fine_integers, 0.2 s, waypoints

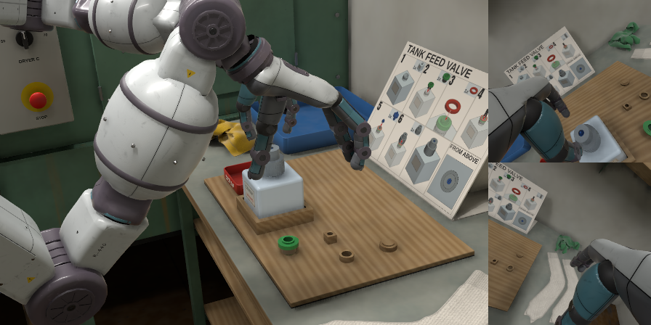R 601 -33 324, 1 0 -100, 100 0 1, 119, tips 21 -13 152, 30 130 154, 6 130 155. L 632 372 211, 0 0 -100, -100 -10 0, 35, tips 21 -20 153, 21 -96 154, 8 -54 93. Base. Camera 388 -864 732, 13 89 -43, 98 -18 -7
60085,-3336,32412,22175,22156,41,11900,2126,-1346,15194,2996,12956,15361,572,13025,15452,63175,37221,21132,23237,-21074,-25,3536,2137,-1958,15326,2138,-9631,15438,846,-5436,9303,0,0,0

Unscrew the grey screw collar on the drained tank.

60094,-3322,32397,22159,22149,68,11900,2126,-1344,15195,2996,12954,15362,572,13023,15453,63350,36750,20005,21713,-22587,22,3566,2137,-1949,15317,2183,-9644,15468,844,-5440,9352,0,9,0
